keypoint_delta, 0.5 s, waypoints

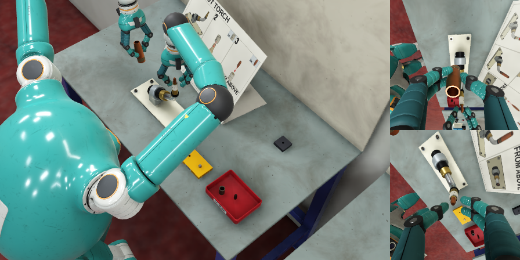R -34 1215 1064, -1 100 0, 98 1 19, 21, tips 0 -20 146, 12 18 147, -12 19 146. L -158 1207 1189, 15 97 -21, 82 0 57, 13, tips 0 16 145, 12 -12 146, -12 -16 146. Base. Camera 2233, 2 81 58, 100 -2 0

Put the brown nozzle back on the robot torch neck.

R500500504510501490492500512t500501500i500499500m500499500 L500500500489500492511500507t500469482i500521490m500528486
